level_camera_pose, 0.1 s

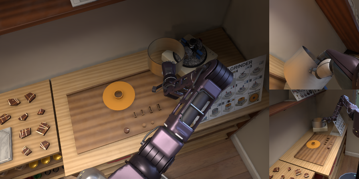R 88 908 604, -1 82 58, -3 -58 82, 0, tips 14 36 103, 16 50 104, 2 44 106, -10 48 101, -23 57 91. Base. Camera 1156, -6 88 47, 100 7 0
R522727401499582558497442582000t500500500i500500500m500500500r500500500l500500500 B500500500

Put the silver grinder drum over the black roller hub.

R527717408507580559506440580000t502528483i500486494m502489494r501498499l500499500
